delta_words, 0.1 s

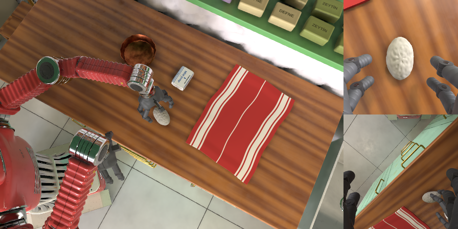R -199 903 91, 0 100 0, -29 0 96, 126, tips 18 -74 147, 18 74 147, -18 74 147, -18 -74 147. L -59 1084 298, 20 96 -19, -80 5 -59, 83, tips 18 50 146, 18 -49 147, -18 -49 147, -18 49 147. Camera 1159, 0 97 25, 100 0 0

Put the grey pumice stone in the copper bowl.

R right 0 L right 2 down 11 near 1 tipaway 1 tipleft 2 open 1t500500500i500500500m500500500r500501500
